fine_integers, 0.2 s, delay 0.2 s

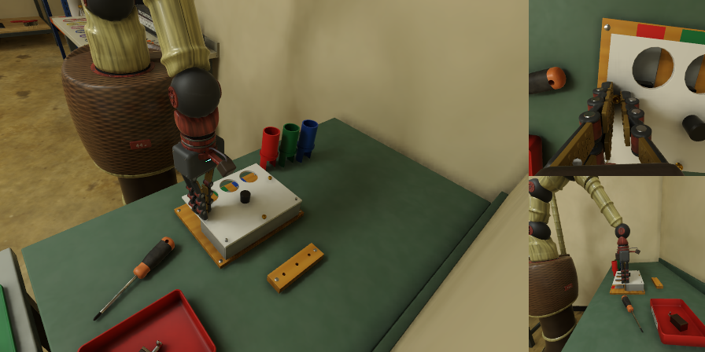R 568 105 83, 0 0 -100, -44 90 0, 8. Base. Camera 1033 9 581, -68 36 -64, 40 91 9
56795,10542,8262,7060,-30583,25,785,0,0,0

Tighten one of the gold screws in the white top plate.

56742,10496,8442,16302,-26816,47,1495,24,-7,-1
